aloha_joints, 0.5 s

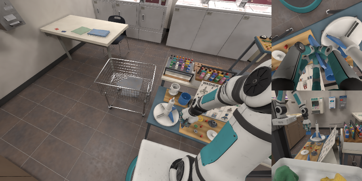R joints 8 17 139 3 21 -18, 412 -43 893, 6 1 -100, 99 12 6, 12, tips 0 -13 144, 9 -3 146, 9 10 145, -10 11 145, -10 -3 147. Torso joints 705. Base. Camera 14 208 1644, 59 17 -79, 28 -96 0
[0.138, 0.298, 2.427, 0.055, 0.362, -0.315, 0.07, 0.000, -0.013, 0.144, 0.009, -0.003, 0.146, 0.009, 0.010, 0.145, -0.010, 0.011, 0.145, -0.010, -0.003, 0.147, 0.705, 0.000, 0.000, 0.000]

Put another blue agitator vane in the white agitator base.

[-0.189, 0.344, 2.416, -0.124, 0.321, 0.666, 0.00, 0.000, -0.011, 0.143, -0.003, 0.002, 0.139, 0.001, 0.002, 0.140, -0.002, 0.007, 0.141, 0.004, 0.000, 0.138, 0.705, 0.000, 0.000, 0.000]
